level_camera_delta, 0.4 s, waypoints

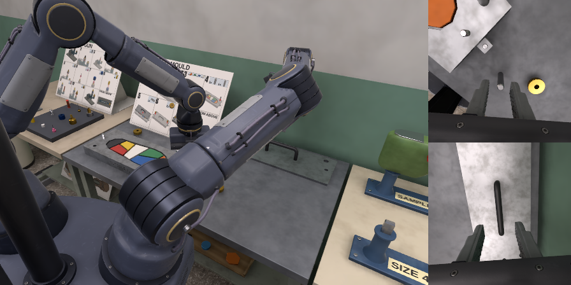R 253 458 846, 0 100 0, 53 0 85, 44. L -61 502 672, 0 100 1, 99 0 15, 30. Base. Camera 1391, 1 53 85, 100 -1 0

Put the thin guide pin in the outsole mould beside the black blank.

R500500500 L503504492500503500500 B500500500
